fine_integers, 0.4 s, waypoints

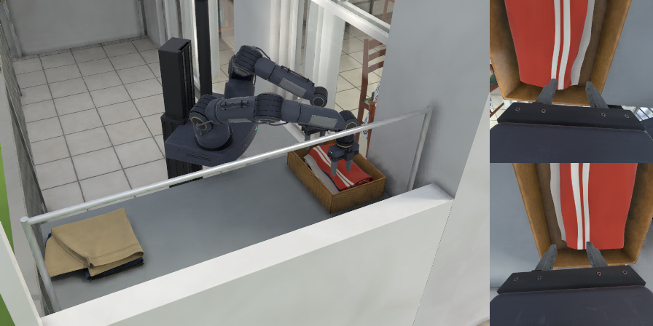R 597 -155 937, 1 1 -100, 70 71 1, 58. L 459 -16 938, 0 -1 -100, -70 -71 0, 58. Base. Camera 765 -1731 2143, -27 75 -60, 94 33 0
59697,-15528,93746,11880,29022,130,5784,45855,-1632,93753,29025,-11883,16,5753,0,0,0

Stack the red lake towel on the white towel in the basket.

55787,-17928,100268,14492,27875,-36,5784,44502,-1804,100262,27946,-14342,43,5753,0,0,-4
